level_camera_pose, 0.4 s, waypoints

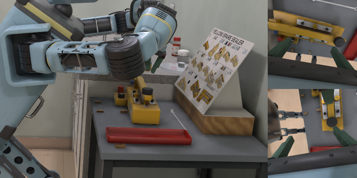R 41 312 1529, -31 87 37, 95 25 20, 110. L 73 336 1681, 0 100 0, 10 0 -99, 110. Base. Camera 536, 2 25 97, 100 -9 0
R510578632469587537595525520110 L518584670500600500510500401110 B500500500

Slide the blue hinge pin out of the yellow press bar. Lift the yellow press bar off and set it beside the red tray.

R523579625496600503599503512110
